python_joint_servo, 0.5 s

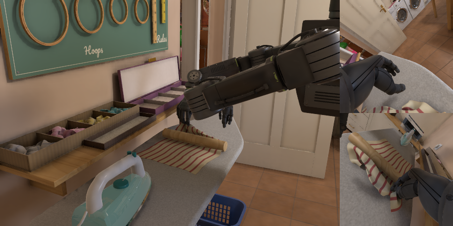R joints 73 35 -94 57 125 -60 -83, 579 -178 935, 0 0 -100, 0 100 0, 0, tips 13 49 99, 19 44 106, 3 40 103, -10 38 103, -23 40 92. L joints 64 1 -87 82 71 -52 -12, 409 -194 957, 0 0 -100, 0 100 0, 32, tips 13 -17 105, 18 -62 106, 3 -62 106, -11 -62 102, -23 -64 92. Torso joints 829. Base. Camera 37 911 1366, 48 -82 -30, -87 -50 0
right.servo_j([1.276, 0.604, -1.645, 1.002, 2.179, -1.052, -1.442])
right.gripper.move(0.000)
right.move_thumb(0.013, 0.049, 0.099)
right.move_index(0.019, 0.044, 0.106)
right.move_middle(0.003, 0.040, 0.103)
right.move_ring(-0.010, 0.038, 0.103)
right.move_little(-0.023, 0.040, 0.092)
left.servo_j([1.114, 0.014, -1.525, 1.424, 1.235, -0.906, -0.204])
left.gripper.move(0.032)
left.move_thumb(0.013, -0.017, 0.105)
left.move_index(0.018, -0.062, 0.106)
left.move_middle(0.003, -0.062, 0.106)
left.move_ring(-0.011, -0.062, 0.102)
left.move_little(-0.023, -0.064, 0.092)
torso.move(0.829)
base.move(0.000, 0.000, 0.000)

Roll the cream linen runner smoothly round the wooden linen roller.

right.servo_j([1.208, 0.585, -1.613, 0.880, 2.192, -1.079, -1.560])
right.move_thumb(0.019, 0.075, 0.076)
right.move_index(0.015, 0.018, 0.091)
right.move_middle(0.005, 0.031, 0.097)
left.servo_j([1.107, -0.010, -1.527, 1.393, 1.233, -0.900, -0.213])
left.gripper.move(0.050)
left.move_thumb(0.013, -0.008, 0.105)
left.move_index(0.018, -0.071, 0.106)
left.move_middle(0.003, -0.071, 0.106)
left.move_ring(-0.011, -0.071, 0.102)
left.move_little(-0.023, -0.072, 0.092)
